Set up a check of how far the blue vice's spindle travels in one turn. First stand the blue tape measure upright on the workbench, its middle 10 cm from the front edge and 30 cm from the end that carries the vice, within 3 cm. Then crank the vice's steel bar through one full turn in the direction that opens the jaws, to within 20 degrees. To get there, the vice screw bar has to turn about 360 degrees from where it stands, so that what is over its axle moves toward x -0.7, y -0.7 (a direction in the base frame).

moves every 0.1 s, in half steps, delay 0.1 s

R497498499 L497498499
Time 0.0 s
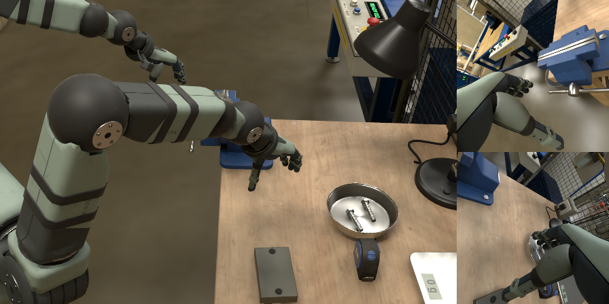C538 R522667446500600500573500569080t513490603i518589604m503589605r489590602e459587383 L466665520500600500427500431080t513510603i518411604m503411605r489410602e386590476

R512500493500506500500
R535504485500518500500
R556508477500528500500
R569510472500532500500
R572510470500534500500
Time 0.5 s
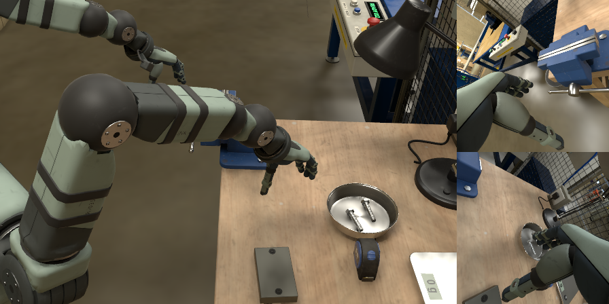C538 R530668443499600500582501558080t513490603i518589604m503589605r489590602e461588385 L466665520500600500427500431080t513510603i518411604m503411605r489410602e386590476

R574512469499536498500
R571512471499536498500
R571516471499536498500
R571518471502536499500
R573518471502538499500
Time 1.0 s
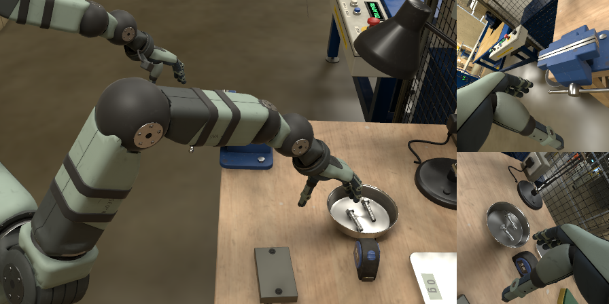C538 R550672436499600499596501529080t513490603i518589604m503589605r489590602e470594391 L466665520500600500427500431080t513510603i518411604m503411605r489410602e386590476

R573520471500536500500
R568524470499536498500
R558524473499532498500
R548522479499526498500
R531514485499518498500
